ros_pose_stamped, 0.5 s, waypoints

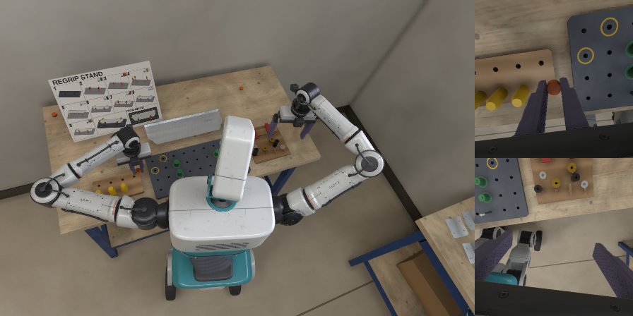R 372 -292 293, 0 0 -100, 0 -100 0, 128. L 317 309 96, 0 -1 -100, 29 -96 1, 20. Base. Camera -295 123 1328, 47 -17 -87, -8 -99 15
right_pose: {position: {x: 0.3716, y: -0.2924, z: 0.2935}, orientation: {x: 1.000, y: 0.000, z: 0.001, w: 0.001}}
right_gripper: {position: 0.1280}
left_pose: {position: {x: 0.3170, y: 0.3091, z: 0.0959}, orientation: {x: 0.989, y: 0.147, z: 0.000, w: 0.004}}
left_gripper: {position: 0.0205}
base: {forward: 0.0000, left: 0.0000, turn_left: 0.000}

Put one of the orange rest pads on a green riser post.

right_pose: {position: {x: 0.3718, y: -0.2922, z: 0.2935}, orientation: {x: 1.000, y: 0.000, z: 0.001, w: 0.000}}
left_pose: {position: {x: 0.3633, y: 0.1095, z: 0.1002}, orientation: {x: 0.989, y: 0.146, z: 0.001, w: 0.007}}
left_gripper: {position: 0.0004}
